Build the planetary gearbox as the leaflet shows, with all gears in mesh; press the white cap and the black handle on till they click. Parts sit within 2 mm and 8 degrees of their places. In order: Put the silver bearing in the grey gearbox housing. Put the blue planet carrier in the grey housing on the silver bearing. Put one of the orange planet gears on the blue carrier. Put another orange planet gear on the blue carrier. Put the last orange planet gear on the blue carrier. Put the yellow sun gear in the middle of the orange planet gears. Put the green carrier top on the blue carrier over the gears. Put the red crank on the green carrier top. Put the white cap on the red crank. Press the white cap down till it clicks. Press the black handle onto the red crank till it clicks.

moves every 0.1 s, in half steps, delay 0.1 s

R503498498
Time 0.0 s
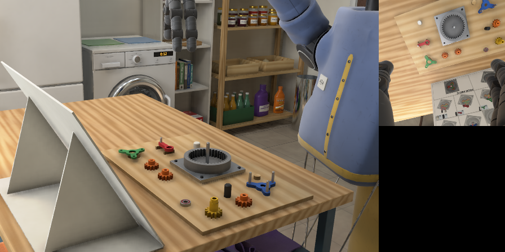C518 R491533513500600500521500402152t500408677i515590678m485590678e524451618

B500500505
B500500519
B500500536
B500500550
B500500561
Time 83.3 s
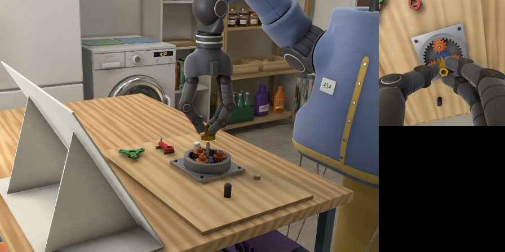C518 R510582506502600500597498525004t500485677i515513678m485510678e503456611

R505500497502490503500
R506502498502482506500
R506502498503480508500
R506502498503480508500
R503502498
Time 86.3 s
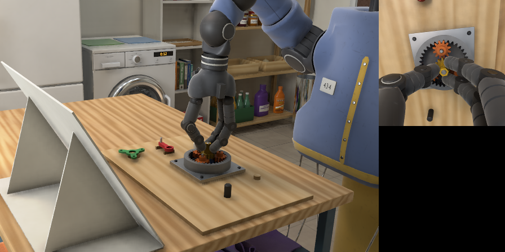C518 R510593506496600503592503540004t500485677i515513678m485511678e503459603

R502506499
R503502500
R504500499
R503498500m500498500
hold
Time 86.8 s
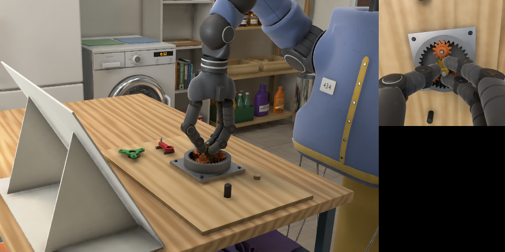C518 R510594506496600503592503540000t500487676i515511677m485509677e502459603

hold
hold
hold
Ri500499500
Rt500500501i500500501m500500501
Rt500503501i500497501m500499501
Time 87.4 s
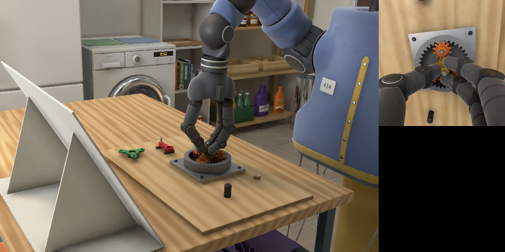C518 R510594506496600503592503540000t500488676i515511677m485508677e502459603

Ri500496501
Rt500499500i500501500m500504500
R504500499t500490500i500511500m500512500
R504496499t500489500i500513500m500513500
R504486499
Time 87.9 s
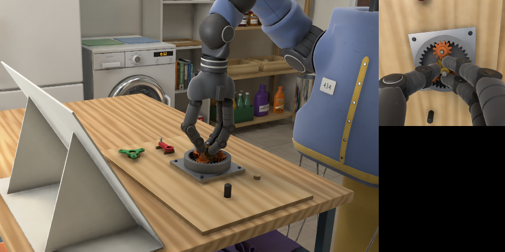C518 R510594506496600503592503540003t500485677i515511678m485511678e502459603

R502474499i500505500m500505500
R502466499
R502462499
R503462500
R503466500
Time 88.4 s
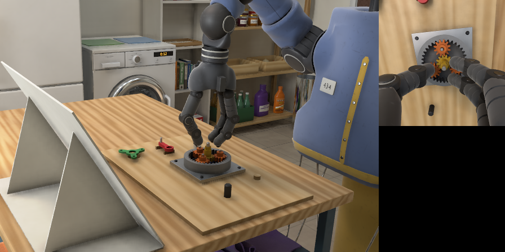C518 R510588506496600503592503540022t500477677i515521678m485521678e504457605

R503478498
R503490498
hold
R502498499
hold
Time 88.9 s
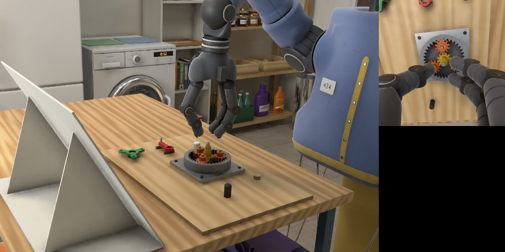C518 R510584506496600503592503540022t500477677i515521678m485521678e506455607

Rt500495502i500506502m500506502
Rt500477506i500525506m500525506
Rt500456505i500549504m500549504
Rt500445500i500552500m500553500
Rt500453494i500546494m500547494
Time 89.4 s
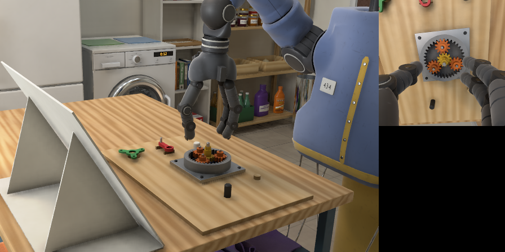C518 R510584506496600503592503540103t500437683i515563684m485563684e506455607

Ri500527494
Rt500487496
Rt500495498
Rt500500499i500500499m500500499
R503488500t500510500i500491500m500490500e507494503
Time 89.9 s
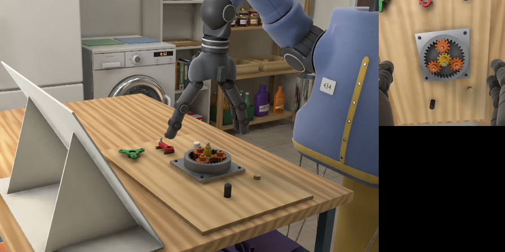C518 R510584506496600503592503540152t500409677i515590678m485590678e506455607

R500476503t500512500i500489500m500488500
R481468508500496500500t500511500i500489500m500489500
R455470520500492500500t500508499i500490499m500490499
R433480526499488498500t500506499i500489499m500489499
R419492528499484498500t500505500i500489500m500489500e486504535
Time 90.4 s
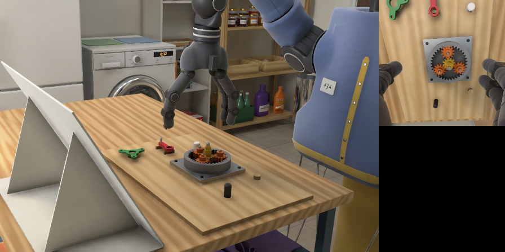C518 R504578509496600502590502544127t500424677i515574678m485574678e507452611

R412500531499482498500t500506500i500488500m500488500e485506530
R412502531499482498500t500507500i500487500m500487500e476516532
R412506531499482498500t500508500i500488500m500488500e453538534
R410516532499480498500t500508500i500488500m500488500e434560532
R418536529500482500500t500509500i500488498m500488498e438564523
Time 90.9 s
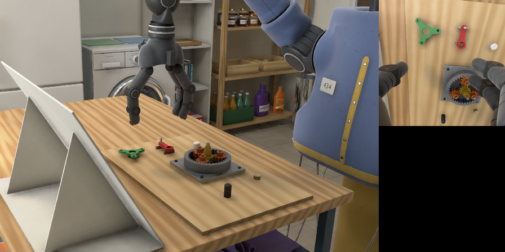C518 R479579517499600501581500558100t500434677i515556678m485556678e500456621

R433558523500484500500t500509500i500488494m500488494e445564512
R457564511500488500500t500510500i500488488m500488488e445568505
R478562504500490500500t500510500i500487484m500487484e453560497
R491548501t500510499i500489488m500489488e471540494
R498530501t500512491i500497493m500497493
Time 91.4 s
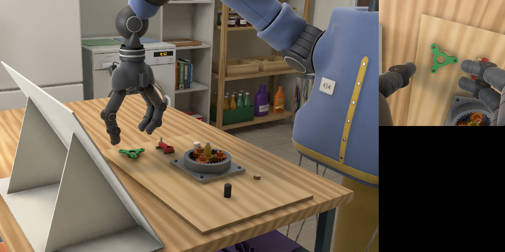C518 R466594521501600500573499568065t500448677i515535664m485535664e486473625

R503512500t500512486i500497498m500498498
R503504500t500512484m500499500
Rt500510492i500499500m500499500
Rt500504502i500496499m500495499
Rt500496504i500499500m500499500
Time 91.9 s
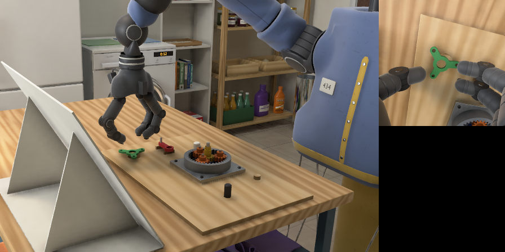C518 R465597522500600500573500568043t500466661i515531660m485532660e484475625

Rt500500497
Rt500502495
R503502500t500504495
R501510502t500503498i500497499m500496499
R500518500t500501499i500501500m500501500
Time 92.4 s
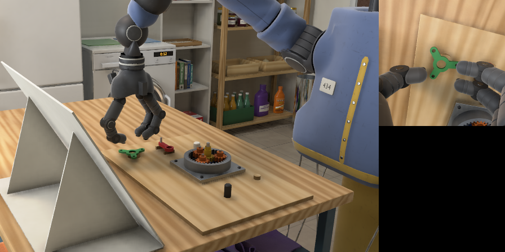C518 R465598522500600500573500568040t500467659i515530660m485530660e484475625

R502524499m500501500
R504524499
R504520502
R503514500
R502512499t500502500i500499500m500499500
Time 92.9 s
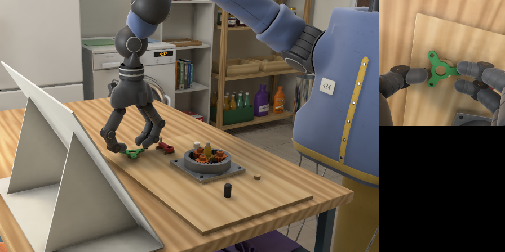C518 R465605522500600500573499568040t500468658i515530660m485530660e482479624

R503508498t500510500i500490500m500490500
R502504499t500512500i500489500m500488500
Rt500511500i500488500m500488500
Rt500507500i500495500m500495500
Rt500495499i500500499m500500499
